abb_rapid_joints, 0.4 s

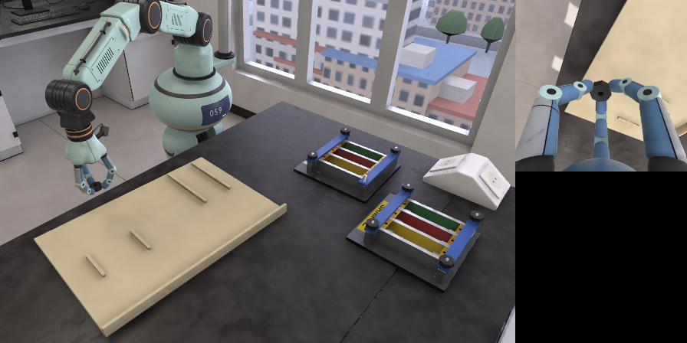R joints 64 61 51 4 66 -64, 295 -612 99, 0 0 -100, 100 -3 0, 25, tips 0 -21 146, 18 10 146, -17 10 146. Torso joints 322. Base. Camera 1168 -942 733, -55 60 -58, 74 67 0
MoveAbsJ [64.0,61.3,50.9,3.7,66.1,-63.7], vmax, fine, tool0;
g_MoveTo 25.1;
Set_thumb [0.0,-21.2,145.5];
Set_index [18.0,10.2,145.8];
Set_middle [-17.2,10.0,145.8];
Set_torso [321.6];
Set_base [0.0,0.0,0.0];

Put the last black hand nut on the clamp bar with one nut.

MoveAbsJ [63.7,59.5,50.3,3.7,68.4,-93.7], vmax, fine, tool0;
g_MoveTo 10.1;
Set_thumb [0.0,-11.9,141.4];
Set_index [6.9,2.2,139.8];
Set_middle [-5.3,2.7,139.6];
Set_base [-0.1,0.1,0.0];
